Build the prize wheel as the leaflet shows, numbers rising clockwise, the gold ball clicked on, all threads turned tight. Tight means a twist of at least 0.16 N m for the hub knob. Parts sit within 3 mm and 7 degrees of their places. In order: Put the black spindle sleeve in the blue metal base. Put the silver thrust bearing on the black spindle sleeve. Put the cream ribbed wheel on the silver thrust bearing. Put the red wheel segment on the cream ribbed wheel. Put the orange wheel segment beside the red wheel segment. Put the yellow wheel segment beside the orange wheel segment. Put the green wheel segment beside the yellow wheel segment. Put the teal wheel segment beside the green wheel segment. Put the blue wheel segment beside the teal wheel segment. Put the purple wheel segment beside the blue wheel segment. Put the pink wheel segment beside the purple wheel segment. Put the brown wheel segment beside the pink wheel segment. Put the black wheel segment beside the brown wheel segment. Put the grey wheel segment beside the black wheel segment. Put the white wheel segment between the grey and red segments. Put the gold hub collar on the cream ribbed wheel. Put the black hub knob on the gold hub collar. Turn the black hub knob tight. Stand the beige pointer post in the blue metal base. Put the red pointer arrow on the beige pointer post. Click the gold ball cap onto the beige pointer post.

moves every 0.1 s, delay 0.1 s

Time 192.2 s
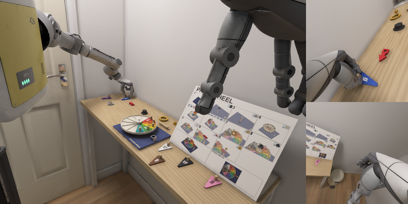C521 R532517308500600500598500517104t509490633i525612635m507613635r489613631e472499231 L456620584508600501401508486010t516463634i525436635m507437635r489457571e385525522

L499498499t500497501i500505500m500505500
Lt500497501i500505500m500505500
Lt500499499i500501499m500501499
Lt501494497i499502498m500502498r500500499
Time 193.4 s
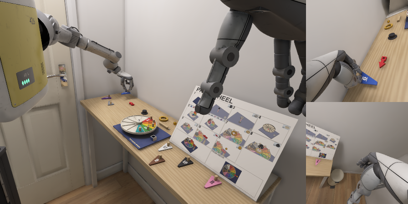C521 R532517309500600500598500517104t509490633i525612635m507613635r489613631e472499231 L456606580510600501400510501002t517460633i525440635m506443634r489457565e382516523

L511477444500531498500t500491497m500502499r500499497e489487498
L513489439500534498500t500491497
L513496438499536498500t500491497i498506498r500499498
L513499440499537498500t500491497
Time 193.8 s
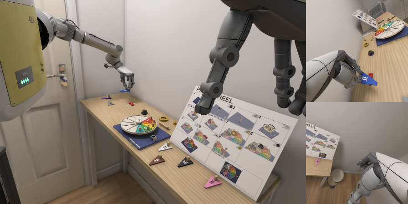C521 R532517308500600500598500517104t509490633i525612635m507613635r489613631e472498231 L460597558511599498411511544002t517460633i526441635m506443634r489455561e377507523

L512499442499537497500t500491497r500498499e510512502
L512499444499537498500t500491498
L512499445498537498500t499491498i499507498
L512499445498537498500t499491497
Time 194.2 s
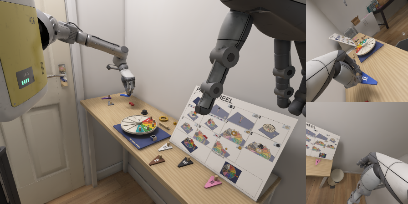C521 R532517308500600500598500517104t509490633i525612635m507613635r489613631e472498231 L464597534511599491446513583002t517460634i526440635m506443634r489453560e380511523

L512499446498537498500t499491497i498508498
L512500446498536499500t499490497i498508497m500503500e528522502
L513500446498536499500t499491497e532523501
L513499445497537499500t499490497e535526499
